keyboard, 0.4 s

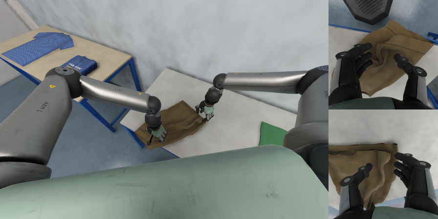R 266 682 375, 1 100 0, 66 -1 -76, 50, tips 0 -35 145, 23 34 146, 0 33 147, -23 33 147. L -50 675 225, 0 100 -1, -92 0 40, 51, tips 0 35 145, 23 -34 146, 0 -34 146, -23 -34 147. Base. Head -8 58. Camera 1564, 0 85 53, 100 0 0

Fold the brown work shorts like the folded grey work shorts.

R> f10 L> d1 f11
